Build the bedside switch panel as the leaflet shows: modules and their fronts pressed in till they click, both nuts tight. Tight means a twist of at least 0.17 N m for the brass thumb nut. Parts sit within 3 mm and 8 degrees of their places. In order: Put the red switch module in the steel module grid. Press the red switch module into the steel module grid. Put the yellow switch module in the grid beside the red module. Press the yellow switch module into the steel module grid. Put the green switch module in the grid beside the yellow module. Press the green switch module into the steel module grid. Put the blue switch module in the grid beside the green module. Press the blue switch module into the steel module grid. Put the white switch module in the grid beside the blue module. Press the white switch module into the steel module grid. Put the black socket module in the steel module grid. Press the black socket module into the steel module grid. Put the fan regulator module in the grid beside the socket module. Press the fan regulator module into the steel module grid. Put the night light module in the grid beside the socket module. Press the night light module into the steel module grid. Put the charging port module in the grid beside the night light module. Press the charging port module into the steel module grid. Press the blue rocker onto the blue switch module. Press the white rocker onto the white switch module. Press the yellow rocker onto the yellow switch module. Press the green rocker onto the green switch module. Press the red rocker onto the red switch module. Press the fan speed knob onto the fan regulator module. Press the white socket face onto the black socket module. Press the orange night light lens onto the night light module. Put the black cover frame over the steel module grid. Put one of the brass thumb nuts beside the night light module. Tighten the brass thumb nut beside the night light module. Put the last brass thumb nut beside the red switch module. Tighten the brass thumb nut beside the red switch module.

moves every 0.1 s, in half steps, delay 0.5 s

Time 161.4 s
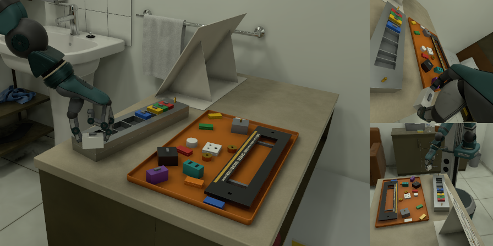C525 R459597427503599487598500522025t515519624i515573625m507545563e367483421

R501500498 B535498439
B539498432
B541497428
B542497428
B539497432
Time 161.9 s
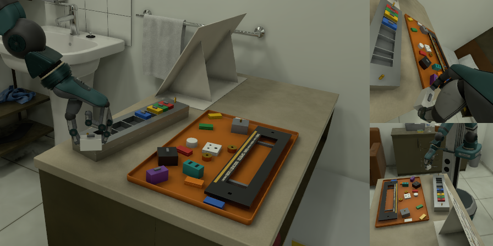C525 R459597424503599486598500518025t514519624i515573625m507545563e366483424

B535498439
B529498450
B522499462
R500500500 B514499478
R500500500 B507500490
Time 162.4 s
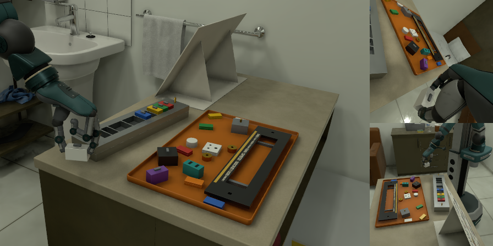C525 R454597413499599486600500491025t514519624i515573625m507545563e365483436

B508500487
Rt503519496 B516499473
B527499457
B536498446
R500500500 B543497437
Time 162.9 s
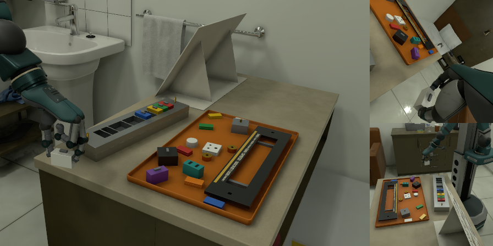C525 R449597407497599486597500474025t514519624i515573625m507545563e365483444

R499500497500502500500 B546497432
B546497432
B543497436
B538498443
B530498456
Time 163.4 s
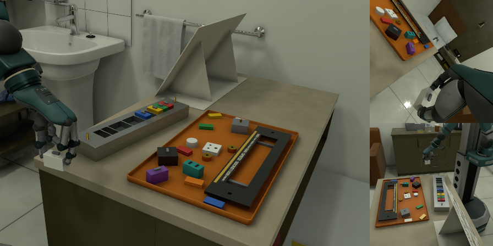C525 R446597404495599487593500463025t515519624i515573625m507545563e366483451

R500500500 B520499470
B509499487
R500500500500498500500 B506499497
B512499499
R503498503500500500500 B523499499
